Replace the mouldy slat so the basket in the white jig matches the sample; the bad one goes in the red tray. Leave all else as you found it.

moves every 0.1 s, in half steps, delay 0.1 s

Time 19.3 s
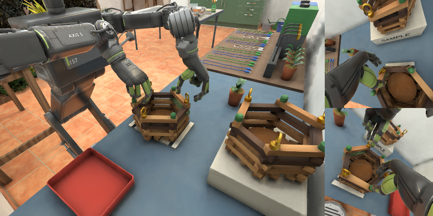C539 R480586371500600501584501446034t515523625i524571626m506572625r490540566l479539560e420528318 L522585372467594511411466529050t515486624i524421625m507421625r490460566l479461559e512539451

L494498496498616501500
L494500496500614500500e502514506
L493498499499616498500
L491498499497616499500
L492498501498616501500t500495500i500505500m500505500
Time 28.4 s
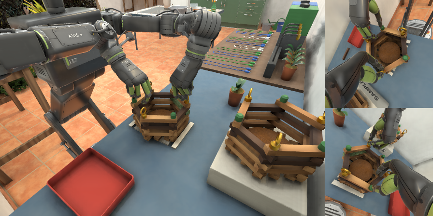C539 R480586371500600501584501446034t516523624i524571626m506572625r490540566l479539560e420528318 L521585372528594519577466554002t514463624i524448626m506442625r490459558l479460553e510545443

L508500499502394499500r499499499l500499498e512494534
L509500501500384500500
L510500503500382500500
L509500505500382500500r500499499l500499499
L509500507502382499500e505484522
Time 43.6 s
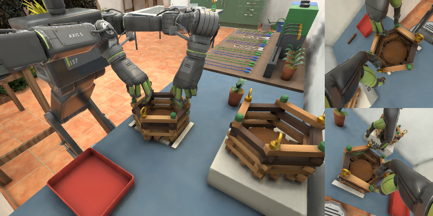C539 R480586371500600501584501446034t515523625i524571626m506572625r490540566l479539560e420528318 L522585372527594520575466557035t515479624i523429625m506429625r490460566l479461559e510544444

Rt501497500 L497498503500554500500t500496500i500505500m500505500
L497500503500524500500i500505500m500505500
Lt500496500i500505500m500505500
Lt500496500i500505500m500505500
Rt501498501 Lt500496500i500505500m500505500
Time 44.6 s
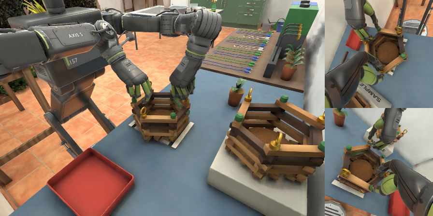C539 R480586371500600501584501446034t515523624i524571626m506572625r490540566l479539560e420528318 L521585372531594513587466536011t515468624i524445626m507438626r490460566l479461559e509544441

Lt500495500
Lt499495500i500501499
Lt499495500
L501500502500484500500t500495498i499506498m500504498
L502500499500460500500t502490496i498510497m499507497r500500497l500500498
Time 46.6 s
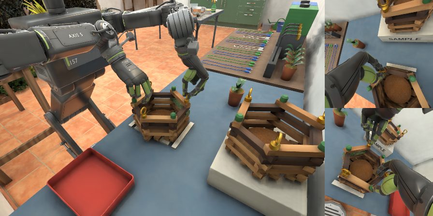C539 R480586371500600501584501446034t515522624i524571626m506572625r490540566l479539560e420528318 L522585373468594490410466473003t516463624i524450625m507440624r490458556l478459551e511537447

L501498502500476500500t500499500i500499500m499500500r501501500l500501501
Lt500501500i500497500m500498500
Lt500502500i500495500m500496500r500501500
Lt500509499i501482501m500489500r500501502l500500502
L498498501t500523499i501475500m500479500r500501504l500500503
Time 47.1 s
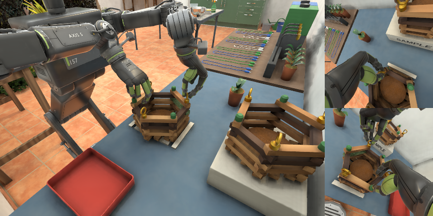C539 R480586371500600501584501446034t515523624i524571626m506572625r490540566l479539560e420528318 L523585373469594487413466463014t515468624i524443625m506435624r491459557l478460552e510536446

Li500478500m500485501r499501507l501501502
Lt500511500m500493500l501501505
Lt500501500
Lr500500502l500500504
L500498500500514500500r500500502
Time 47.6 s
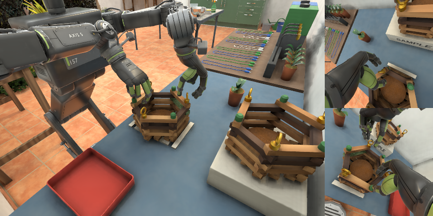C539 R480586371500600501584501446034t515522624i524571626m506572625r490540566l479539560e420528318 L523585373469594487413466463050t515486624i524421625m506421625r490460564l479461558e510536447

Rt501498501 L499498498500540500500
L498500496500570500500m500500501
L498500494501596502500
L498498494500612500500e508506525
L496498495498616501500
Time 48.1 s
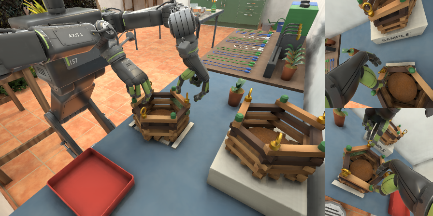C539 R480586371500600501584501446034t515523624i524571626m506572625r490540566l479539560e420528318 L522585372468594511411466530049t515485624i524421625m506421626r490460565l478461559e512537451

L494498496498614501500
L494498496498616501500
L495498498497616499500e502514499
L493498499499616498500
L492498501499616498500t500495501i500505500m500506500
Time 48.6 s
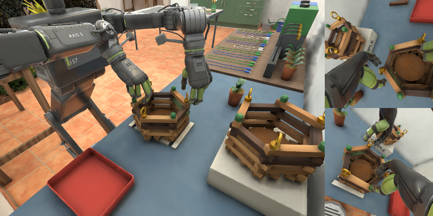C539 R480586371500600501584501446034t515523624i524571626m506572625r490540566l479539560e420528318 L522585372495594534487466593049t515485624i524421625m506421626r490460565l478461559e513542452

L490498502500614500500
L493498503500616500500t500495500i500505500m500506500e489510468
L493498505498616501500t500495500i500505500m500506500e489502461
L494498507498604501500t500495500i500505500m500506500e488502466
L496498506500584500500i500505500m500506500e488498470
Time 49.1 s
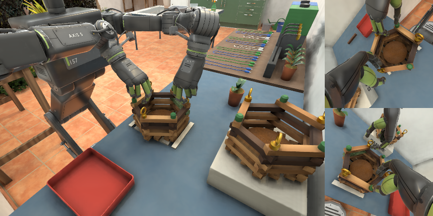C539 R480586371500600501584501446034t515522624i524571626m506572625r490540566l479539560e420528318 L522585372527594520575466557033t515478625i524429626m506431626r490460565l478461559e510544444

L497498503500554500500t500495500i500506500m500506500
L498498501500522500500t499495500i500505500m500506500
Lt499495500i500506500m500506500
Lt500495500i500506500m500506500
L501498502t500495500i500506500m500501499
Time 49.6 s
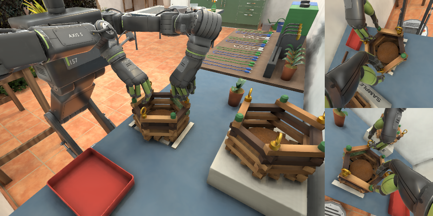C539 R480586371500600501584501446034t515523624i524571626m506572625r490540566l479539560e420528318 L521585372531594513587466537017t515471625i524438626m506438626r490460565l478461559e509544441

Lt500494500i500506500
Lt500494500i500506500
Lt500494500i500506500
Lt500494500i500506500
Lt500497499i500503499
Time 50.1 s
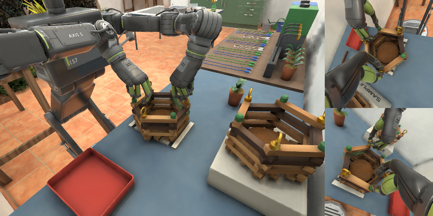C539 R480586371500600501584501446034t515523624i524571626m506572625r490540566l479539560e420528318 L522585372531594514587466537006t515463625i524446626m506437626r490460565l478461559e509544441

Lt501493497i499504498m500505498r500499500
Lt502487495i498507496m499508497r500499498l501500498
Lt503482493i498507496m499509496r500500497
L501498502499486498500r500500497l501500497
L500498500499460498500t503484494i498508496r500500497
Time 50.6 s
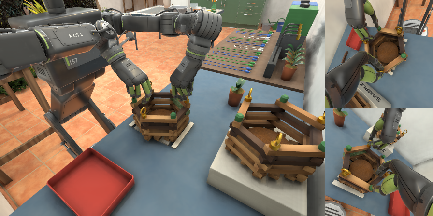C539 R480586371500600501584501446034t515523624i524571626m506572625r490540566l479539560e420528318 L522585372531594515585466541003t514461624i524447625m506439625r490460563l479460557e509544442

L501496497500430500500i497509496r500500497l500500498
L503496497500404500500r500500497l500500498
L506496498500390500500e512490536
L506496498500384500500r500499497l500499498
Rt500497500 L508498499502382499500
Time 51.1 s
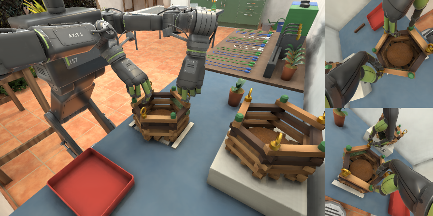C539 R480586371500600501584501445034t515522624i524571626m506572625r490540566l479539560e420528318 L522585372507594533522466591002t515460624i523447625m506439624r490460559l479460554e512543450

L507498501502384499500r500499498l500499498
L508496503500384500500t502487495m500506498r500499498l500499498e502480516
L507496506500384500500t502486495m500507498
L507496506502384499500t501491497i499506498m500504499r500499499l500499499
Rt500498501 L505498507502384499500m500505498r499498499e493476483
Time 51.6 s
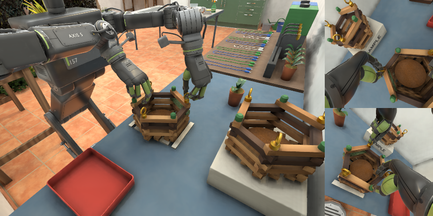C539 R480586371500600501584501445034t515522624i524571626m506572625r490540566l479539560e420528318 L523585372474594522428466560002t515461624i523448625m506439625r490458556l478458551e513539453

L502498506502384499500
Rt501498501 L500496506502382499500t501488496m499506498
L500496506500396500500t502486495
L500498504500416500500t502484494i499505498m499507497
L500498504501444502500t501492497i500502499m500503499
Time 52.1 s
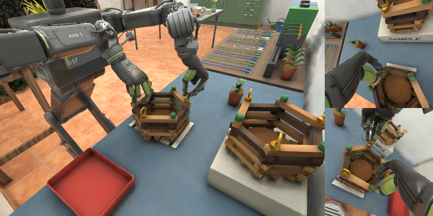C539 R480586371500600501584501446034t515523624i524571626m506572625r490540566l479539560e420528318 L522585373468594490410466473001t514461624i523450624m506440625r490457555l478458551e511536448

L501496502501476502500t501500500i500499500m501499500e495492489
Lt501502500i500497500m501497500
Lt501503500i500495500m500495500
Lt501510500i500485501m500490501r500501502l500501501
Lt502523499i500477501m500480500r500502506l501502505
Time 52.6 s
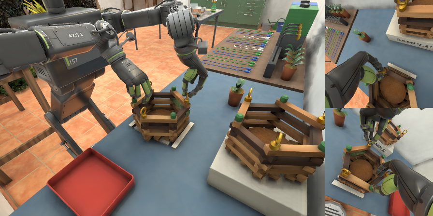C539 R480586371500600501584501446034t515522624i524571626m506572625r490540566l479539560e420528318 L523584373469594487413466463014t514468624i523443625m506434625r490457556l478458551e510535446

Lt501521499i501478501m500485500r500501504l500501503
Rt501498501 Lt500512500m500494500r501503504l501501505
Lt500502500r501502504l501501504
Lm500501500
Lr500500502
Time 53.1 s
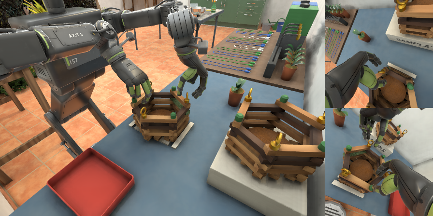C539 R480586371500600501584501446034t515523624i524571626m506572625r490540566l479539560e420528318 L523584373468594487413466463050t515486624i524421626m507421625r491461564l479461558e510535446

Rt501498501 Lr500500502l500500501
L500500500500514500500
L499500498500540500500r499499501
L499498498500570500500r499499501
L500498496498596501500
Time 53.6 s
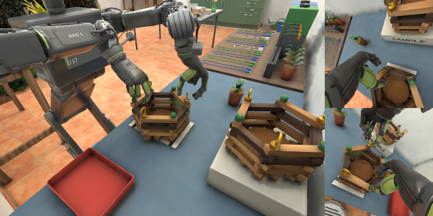C539 R480586371500600501584501446034t515523625i524571626m506572625r490540566l479539560e420528318 L522585372466594497407466491049t515486624i524421626m507421625r490460566l479461559e511536449

L498498494498610501500e508504525
L495498493499616498500
L494498496499616498500
L494498496498616501500
L495498498498616501500
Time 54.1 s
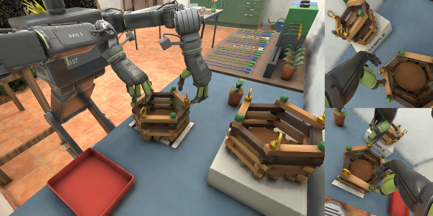C539 R480586371500600501584501446034t515523625i524571626m506572625r490540566l479539560e420528318 L522585372481594529448465578049t515486624i524421626m507421625r490460566l479461559e513540453

L493498499500616500500e497512488
L492498501499616498500t500495500i500505500m500505500
L492496501497616499500
L491500504498616501500t500495500i500505500m500505500
L493500505500616500500t500496500i500506500m500505500e487506462
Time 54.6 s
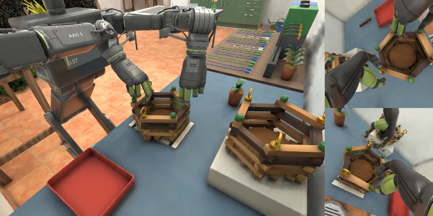C539 R480586371500600501584501446034t515523625i524571626m506572625r490540566l479539560e420528318 L522585372517594529547466582040t515481624i524426626m507426625r490460566l479461559e512544447

Rt501497500 L496498506500604500500t500497500i500506500m500505500e486500465
L495498504500584500500t500497500i500506500m500505500
L497498503500554500500t500497500i500506500m500505500
L499498503500524500500t500496500i500506500m500505500
Lt500496500i500506500m500505500
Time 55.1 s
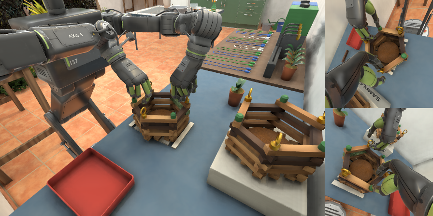C539 R480586371500600501584501446034t515522624i524571626m506572625r490540566l479539560e420529318 L522585372531594513587466536026t515476624i524436626m506434625r490460566l479461559e509544441

Lt500496500i500506500m500505500
Lt500496500i500506500m500505500
Rt501498501 Lt499496500i500506500m499500500
Lt499496500i500506499m500499499
Rt500498501 Lt500496500i500506499
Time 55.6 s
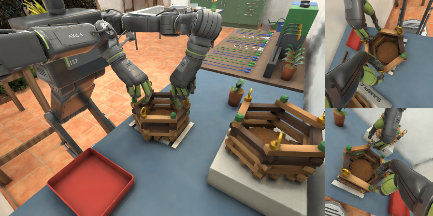C539 R480586371500600501584500446034t515522624i524571626m506572625r490540566l479539560e420529318 L521585372531594513587466536014t515470624i524445626m506436625r490460566l479461559e509544441

Lt500496500
Lt500495500i499500500
Lt500496500m500499500
Rt500498501 Lt500496500
Lt500496500
Lt500495500
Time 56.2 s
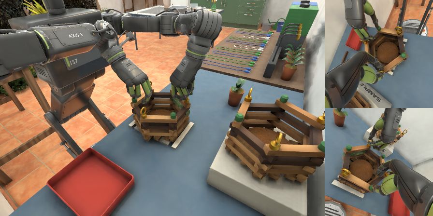C539 R480586371500600501584501446034t515523625i524571626m506572625r490540566l479539560e420529318 L522585372531594513587466536007t515463625i523446626m507435625r490460566l479461559e509544441

Lt500497499i500502499m500501500
L497498499t501493497i499505498m500503499r500500498l500500499
Lt501494497r500500497l501500497
Rt501498500 Lt501493497
Lt501492497i499505498m499503499r500500497l501499497
Lt502490497i499506498r500500497
L498496501499496498500m500504499l500500498
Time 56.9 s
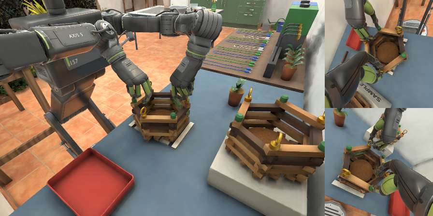C539 R480586371500600501584501446034t515522624i524571626m506572625r490540566l479539560e420529318 L522585372531594513587466536004t515462623i523447625m506437624r490460561l479460555e509544441

L498496501499474498500t502489497r500499497l500500498
L499496498500450500500l500500498e506498515
L501498497500424500500t503488496i498506498m499505498r500499497l500499498
Rt501499501 L503496497500404500500i498507498l500499498e511492532
L503498497500396500500r500499498
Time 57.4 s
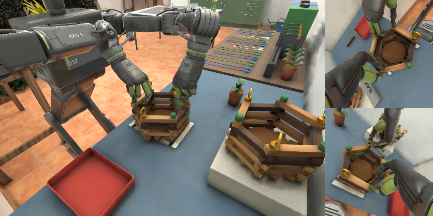C539 R480586371500600501584501446034t515522624i524571626m506572625r490540566l479539560e420529318 L522585372520594528554466577004t514461624i523448625m506437624r490459558l478459552e511543446

L506498498500394500500
L506498500500394500500
L504498500500394500500t503487495i499507497m500505498r500499499e505482517
L505498502500394500500
L506498504502394499500t503486495m500506498r500499499
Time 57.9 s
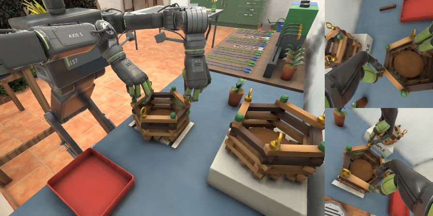C539 R480586371500600501584501446034t515523624i524571626m506572625r490540566l479539560e420528318 L522585372487594531464466587003t514461624i524448625m506437624r490458556l478459551e513540453

L504498505502394499500i498507497
L504496505500394500500e495480489
L502496506500394500500t503486495
L503498507502398499500t503485494i498507497
L502498506502414499500t503484494
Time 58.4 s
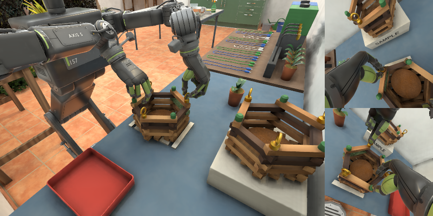C539 R480586371500600501584501446034t515523624i524571626m506572625r490540566l479539560e420528318 L522585372467594506408466517003t515461624i523449625m506438624r490457556l478459551e512536451

L502496504500434500500e492490481
Rt500498500 L502496504501464502500
hold
Lt501492497i499505498l500499499
Rt501498501 Lt501495498i499504498m500501500
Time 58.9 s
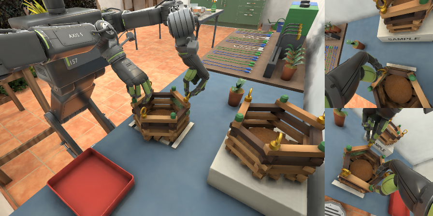C539 R480586371500600501584501446034t515522624i524571626m506572625r490540566l479539560e420528318 L523584372466594496407466488000t515456622i523450625m506440623r490457556l478458551e511535448

hold
L498488501
L501476502499502498500
L511476511498510496500m500502499
L522482523498520494500
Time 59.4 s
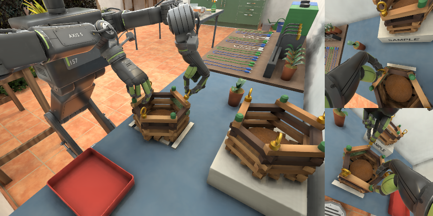C539 R480586371500600501584501446034t515523624i524571626m506572625r490540566l479539560e420528318 L524581373467594497406467492000t515456622i523449624m506440624r490457555l478458550e511533450

L539490538495530493500
L552496548494540491500
L553506552494546490500
L551514551491548489500t502492497i499505498m500503499e511518582
L543534541489550489500t502491497i499506498e508528574
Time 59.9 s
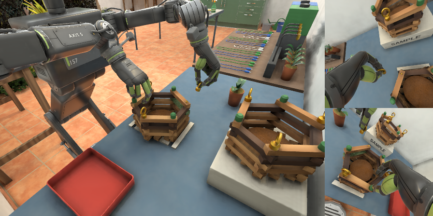C539 R480586371500600501584501446034t515523624i524571626m506572625r490540566l479539560e420528318 L537582386476597503407476529000t515456622i523449624m506440624r490457555l478458550e515536468

L530554531488550492500t502489496i499507498m500504499e506540562
L522566521488546492500e502544553
L518568518488544492500m499505498
L512566514489538494500t502489496i498507497
L509558511490530497500
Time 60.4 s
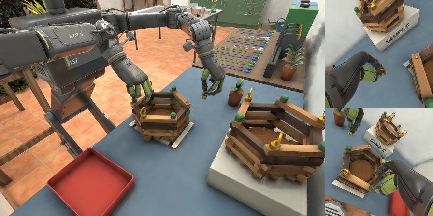C539 R480586371500600501584501446034t515523624i524571626m506572625r490540566l479539560e420528318 L544599392484599502427487568000t515455622i524450625m506441624r490457555l478458550e515548482

L505550507495518498500
L501542502t502491496
L497536499t502492497i498506498m500503499
L497530499t501494497i498505498
L497516499t501494498
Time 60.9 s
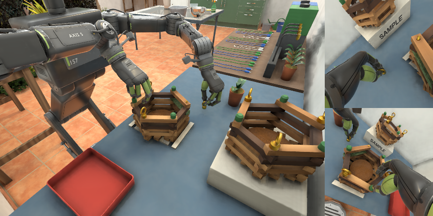C539 R480586371500600501584501446034t515523624i524571626m506572625r490540566l479539560e420528318 L545611393485599501433489574000t515456622i524450625m506441624r490457555l478458550e515554484

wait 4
Rt502498501
hold
Rt502498500
hold
hold
Rt502498501 L498498501
hold
L498500501496500502500
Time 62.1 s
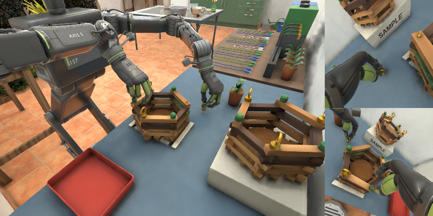C539 R480586371500600501584501446034t515522624i524571626m506572625r490540566l479539560e420528318 L545612393485599501433489573000t514456623i523450625m506441624r490457555l478458550e514554484

L499504503493498503500
L502508506489498505500
L502510506487498505500
L500510504491498504500
Rt503498501 L499508503494500502500
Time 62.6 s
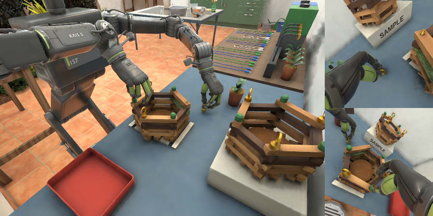C539 R480586371500600501584501446034t515523624i524571626m506572625r490540566l479539560e420528318 L546614394481598492432493573000t514456623i523450625m506441624r490457555l478458550e514557488

L498508501496500502500
L497508499
L497506499
L497506499
R497498499500500500500 L498498501
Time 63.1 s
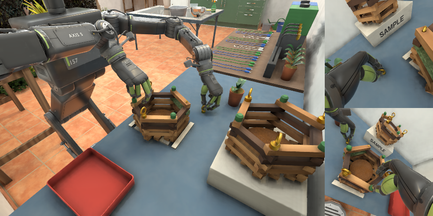C539 R480586371500600501584501446034t515523624i524571626m506572625r490540566l479539560e420528318 L545616393481598490432494573000t514456623i523450625m506441624r490457555l478458550e513558488

Lt502492497
Rt500499500
Rt498501500
Rt498501499
Rt498501499
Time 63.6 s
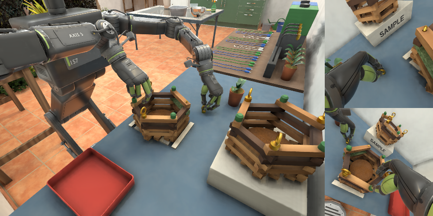C539 R480586371500600501584501446035t516522625i524571626m506572625r490540566l479539560e420528318 L546616394480598490432494573000t514456623i523450625m506441624r490457555l478458550e513558489

Lt502494498
Lt501498499i500502499m500501499
R498498501 Lt500501500i500499500m500499500
Lt500503500i500497500m500497500
Lt500505500i500495500m500495500
Lt501508501i500490500m500493501r500501502l500501501
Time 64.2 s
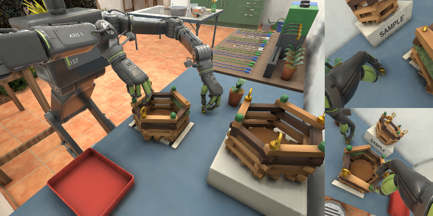C539 R480586371500600501584501446034t515522624i524571626m506572625r490540566l479539560e420528318 L546616394480598490432494573000t514458623i524448625m506439624r490457555l478458550e513558488

Lt501508501m500497501r500502506l501502505
Lm501502501r500501505l501502506
Lt500508501i500493501m501499501r500501507l500501504
Lt500511500i500490500m500494500
Lt500510500m500493500r500501503l500500502
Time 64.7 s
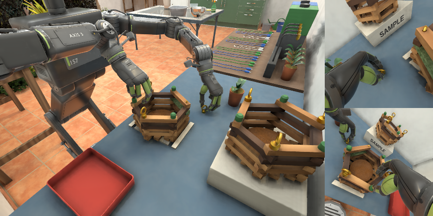C539 R480586371500600501584501446034t515522624i524571626m506572625r490540566l479539560e420528318 L546616394480598490432494573019t515470624i524436625m506435625r490459563l478460556e513558488

Li500495500r500500502
hold
Ll501500501
hold
hold
Ll500501501
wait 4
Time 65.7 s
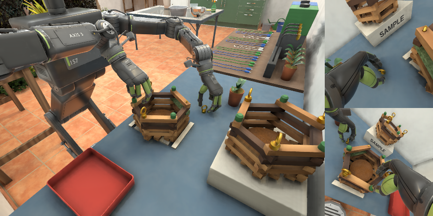C539 R480586371500600501584501446034t515522624i524571626m506572625r490540566l479539560e420528318 L546616394480598490432494573034t515478624i524429625m506429625r490460566l479461559e513558488

hold
hold
L497496499
L495496498
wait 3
R497478499 L498480496518502497500
R498460496502500504500 L495460493534504493500
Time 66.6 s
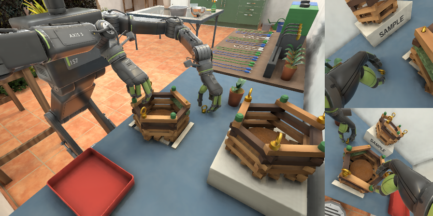C539 R480584371500600501584501446034t515522624i524571626m506572625r490540566l479539560e420528318 L545615394481598495433490573034t515478624i524429625m506429625r490460566l479461559e514557486

R505458474509500516500 L490442491533508491500
R513464452516500528500 L484434493526512489500
R520476432522500532500 L476422495511514491500
R522492422521500530500e489514489 L467410494497518493500e499462509
R517506441515500520500e494516491 L457406494491522493500e497462520
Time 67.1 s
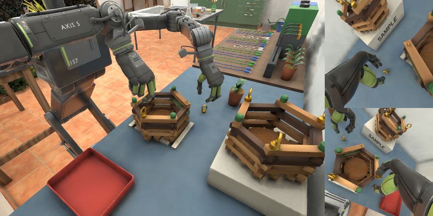C539 R484577357476596515580528448034t515522624i524571626m506572625r490540566l479539560e415528315 L541596392490599513440484578034t515478624i524429625m506429625r490460566l479461559e515546480

R509516468506500510500 L443412493488524492500
R501512487502500504500 L425434490488522492500
L410458487489522494500
L408476486490520496500
L419486485490518497500
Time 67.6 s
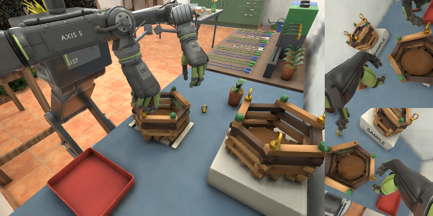C539 R485579353472594518579534449034t515522624i524571625m506572625r490540566l479539560e415530314 L521580388500600503457497590034t515478624i524429625m506429625r490460566l479461559e514541485

L444502490493512499500
L470512495
L488510498
L496502500
L498498501500502500500
